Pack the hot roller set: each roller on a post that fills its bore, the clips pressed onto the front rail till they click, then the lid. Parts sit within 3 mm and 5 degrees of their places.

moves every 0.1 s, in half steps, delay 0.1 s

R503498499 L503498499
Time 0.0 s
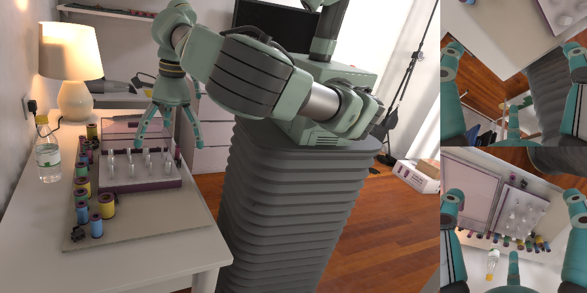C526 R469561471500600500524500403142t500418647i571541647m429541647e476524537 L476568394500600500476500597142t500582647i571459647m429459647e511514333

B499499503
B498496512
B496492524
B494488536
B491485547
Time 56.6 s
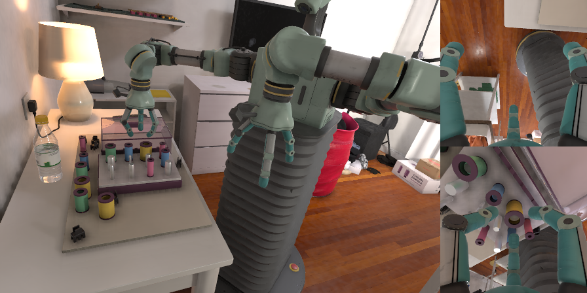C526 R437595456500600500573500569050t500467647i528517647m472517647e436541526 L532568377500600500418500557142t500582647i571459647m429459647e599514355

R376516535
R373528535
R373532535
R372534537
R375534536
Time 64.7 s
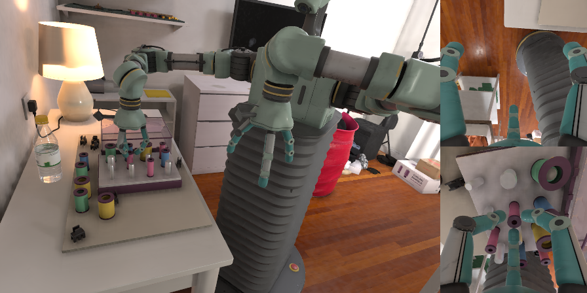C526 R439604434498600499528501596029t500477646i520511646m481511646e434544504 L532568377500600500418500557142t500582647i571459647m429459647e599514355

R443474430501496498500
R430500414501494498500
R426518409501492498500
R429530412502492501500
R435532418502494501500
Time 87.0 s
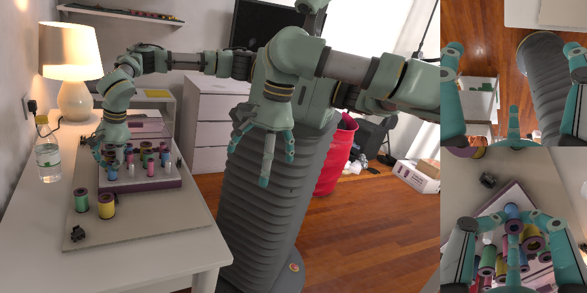C526 R431609417489599502431491572022t500481646i516509646m482510646e435542486 L532568377500600500418500557142t500582647i571459647m429459647e599514355

R503498502t500499500i499500500m501500500
R502496501t500498500i501501500m499501500
R502492501t500497500i502501500m498501500
R502482501t500497500i503501500m497501500
R502470501t500492500i508504500m493504500
R499450497500502500500t500491500i509505500m493505500
R497438491500504500500m495503500
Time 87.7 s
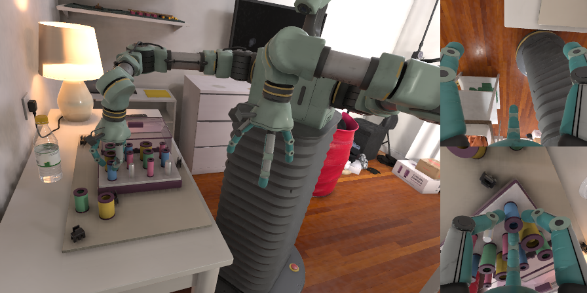C526 R431606417490599502432491572036t500474646i522512646m477513646e435539486 L532568377500600500418500557142t500582647i571459647m429459647e599514355

R491442477499514497500
R487460465499528497500m499501500
R485482458499536494500t500499500
R482500454498540496500
R482514454498542496500
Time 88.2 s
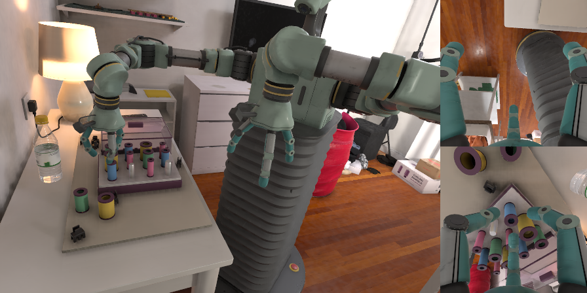C526 R428598411492600503444493582046t500469646i527515646m473516646e437536479 L532568376500600500418500557142t500582647i571459647m429459647e599514355

R483522457498542496500
R483526457498542496500
R482530459496540495500
R483530457495540497500
R483530460495540497500
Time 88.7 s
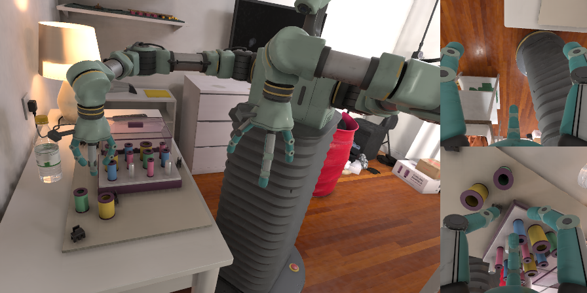C526 R424604401497600504471496596047t500468646i527515646m473516646e441541468 L532568377500600500418500557142t500582647i571459647m429459647e599514355

R483530460497542498500
R484530463497540498500
R486526467496534499500
R489520473496524499500
R494510484497514501500
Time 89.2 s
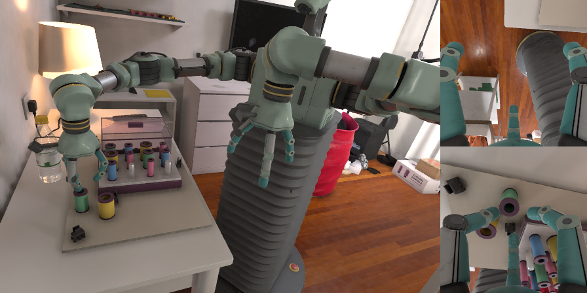C526 R420610393501600501499499600047t500468646i527515646m473516646e446546457 L532568376500600500418500557142t500582647i571459647m429459647e599514355

hold
hold
R503498502
hold
hold
R505514503
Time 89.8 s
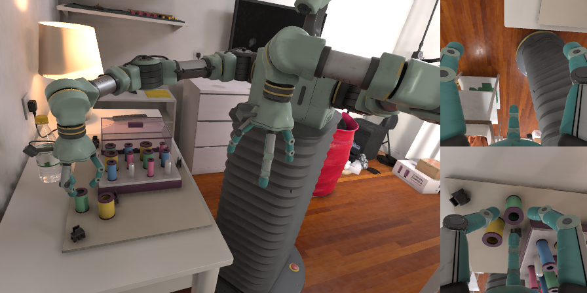C526 R419612391500600501503499600047t500468646i527515646m473516646e447546456 L532568377500600500418500557142t500582647i571459647m429459647e599514355

R507528504499498502500
R507536504
R504530505
R502518504
hold
